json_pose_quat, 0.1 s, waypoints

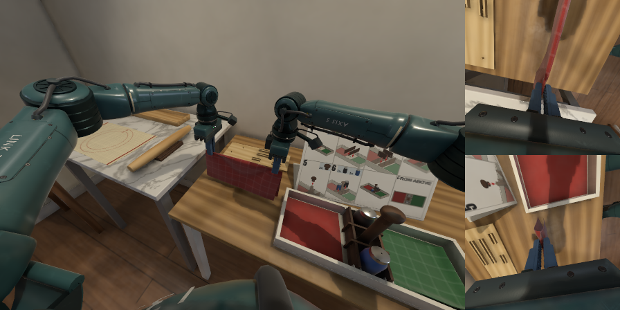R 514 -49 157, 0 0 -100, -98 21 0, 7. L 568 192 157, 0 0 -100, -98 22 0, 6. Base. Camera 114 17 505, 78 16 -61, 20 -98 0
{"right": {"position": [0.514, -0.049, 0.157], "rotation": [0.002, -0.627, 0.779, 0.000], "gripper": 0.007}, "left": {"position": [0.568, 0.192, 0.157], "rotation": [0.001, -0.624, 0.781, 0.000], "gripper": 0.006}, "base": [0.000, 0.000, 0.000]}

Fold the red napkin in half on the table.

{"right": {"position": [0.514, -0.049, 0.156], "rotation": [0.004, -0.632, 0.775, 0.000]}, "left": {"position": [0.568, 0.191, 0.157], "rotation": [-0.002, -0.626, 0.780, 0.001], "gripper": 0.007}}
